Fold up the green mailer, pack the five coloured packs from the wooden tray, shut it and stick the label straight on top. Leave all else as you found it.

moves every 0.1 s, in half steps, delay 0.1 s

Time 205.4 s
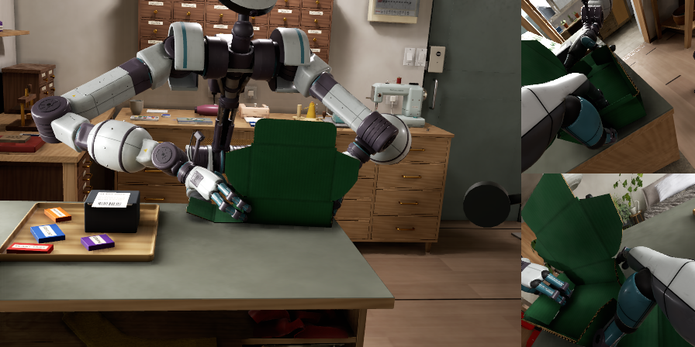C514 R499617632588547511512500401119t521461633i530656635m505656636e347582705 L552620635500600500600500508024t521463653i530418654m506418654e611591735

R508504507500506500500
R508504507500506500500
R510504508500506500500
R510502508500506500500
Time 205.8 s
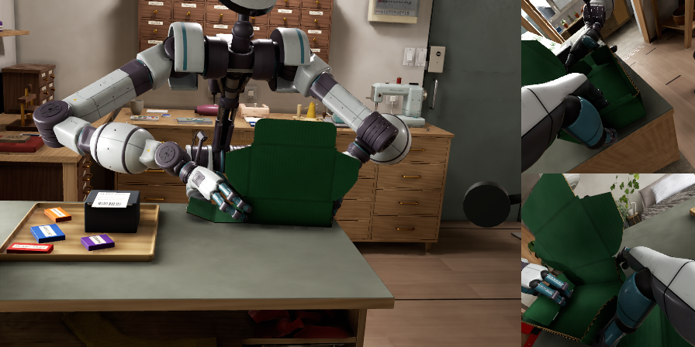C514 R500618633588547508509500400119t521461633i530656635m505656636e349587708 L552620635500600500600500508024t521463653i530418654m506418654e611591735

R508504507
hold
L498502500
Rt501501501
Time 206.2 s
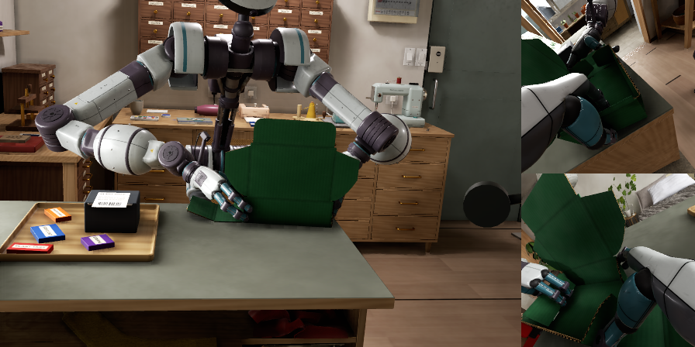C514 R501618634588547506507500400119t521460633i530656635m505656636e349589708 L552620635500600500600500508026t520465654i530418654m506418654e611591735

Rt501500501i500499501m500498501
Rt501503504i500495504m500495504
Rt501507507i500492507m500492507
Rt501511509i500490509m500490509
Rt501504503i500494505m500492506
R502502500t501503501i500499500m500501498
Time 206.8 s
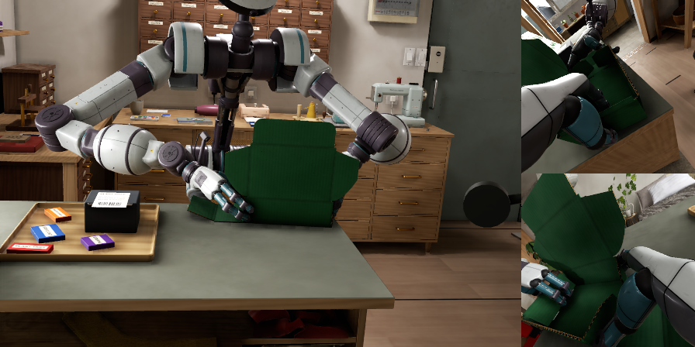C514 R501618633588547506507500400119t521464638i530649641m506647644e349589708 L552620635500600500600500508026t520465654i530418654m506418654e611591735

hold
Rt500503503i500497501m500501499
Rt500505504
R500500500
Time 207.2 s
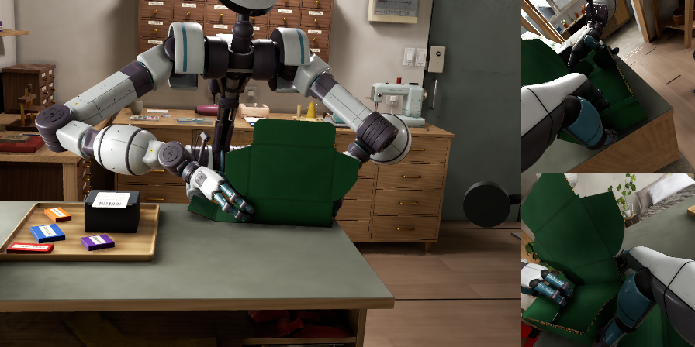C514 R501618633588547506507500400119t521465640i530649641m506648642e349589708 L552620635500600500600500508026t520465654i530418654m506418654e611591735

hold
R500502500t500503502i500496503m500498501
Rt500503502i500495503
Rt500504502i500494503m500498501
